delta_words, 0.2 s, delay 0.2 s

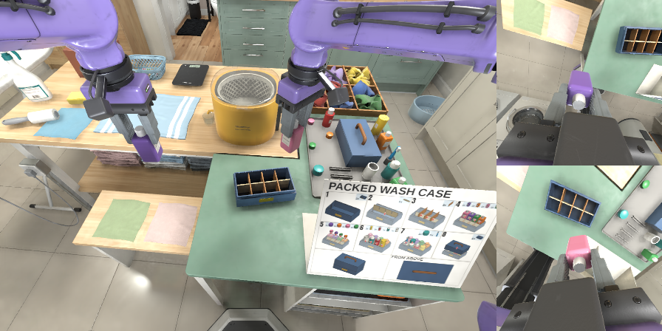R 106 353 392, 0 100 0, 77 0 64, 38. L -214 320 328, 0 100 0, 100 0 -1, 38. Base. Head 0 52. Camera 703, 0 79 62, 100 0 0

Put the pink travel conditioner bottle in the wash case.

R left 41 down 14 away 30 ccw 18 close 10 L right 0 close 10 B500500500 E500500
